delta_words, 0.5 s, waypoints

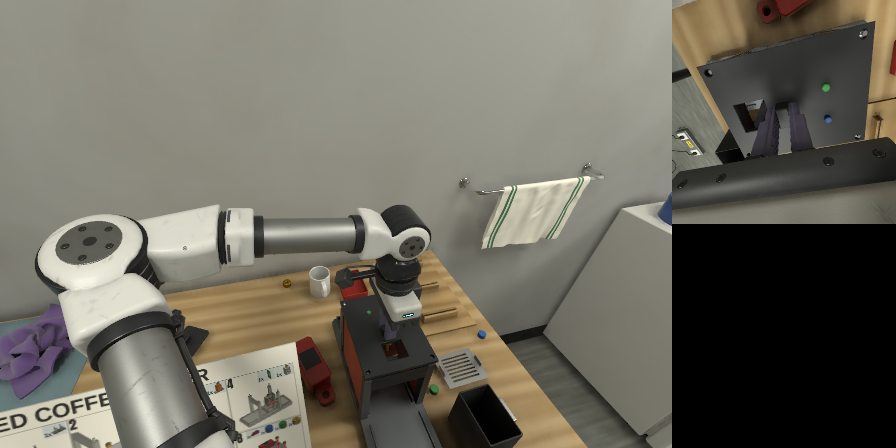R 98 481 352, 1 100 0, -24 0 97, 13. Base. Camera 679, 0 57 82, 100 0 0

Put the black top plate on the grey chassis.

R down 10 tipaway 0 close 13 B500500500
